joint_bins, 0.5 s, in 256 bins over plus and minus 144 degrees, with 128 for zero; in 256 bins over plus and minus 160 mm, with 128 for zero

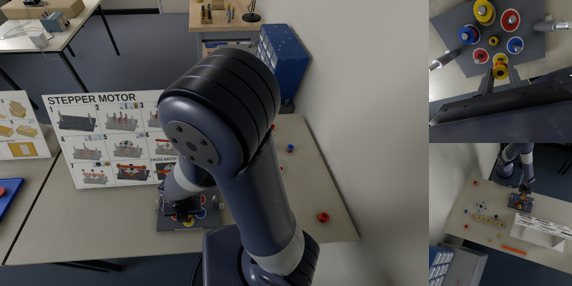R joints -55 31 123 0 26 55, 221 232 83, -1 -1 -100, 0 -100 1, 30. Torso joints 590. Base. Head -3 53. Camera 14 150 758, 60 -4 -80, -6 -100 0

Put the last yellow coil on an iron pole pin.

128 134 128 128 122 128 47 128 128 128 128 128 128
